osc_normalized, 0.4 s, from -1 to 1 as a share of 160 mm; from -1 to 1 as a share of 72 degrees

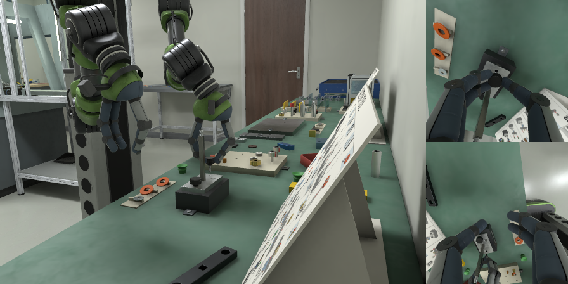R 504 -452 161, 0 0 -100, -100 -1 0, 35, tips 0 -26 145, 12 26 147, -12 26 147. L 566 -255 94, 3 -14 -99, 87 50 -5, 14, tips 0 15 145, 12 -16 146, -12 -16 146. Base. Camera 1011 -900 313, -55 81 -23, 83 56 -3

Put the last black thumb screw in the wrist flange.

[0.000, 0.000, 0.000, 0.000, 0.000, 0.000, 0.44, 0.000, 0.000, 0.000, 0.000, 0.000, 0.000, 0.000, 0.000, 0.000, 0.002, 0.000, -0.004, -0.001, 0.000, -0.003, 1.00, 0.000, 0.000, 0.000, 0.000, 0.000, 0.000, 0.000, 0.000, 0.000, 0.000, 0.000, 0.000]
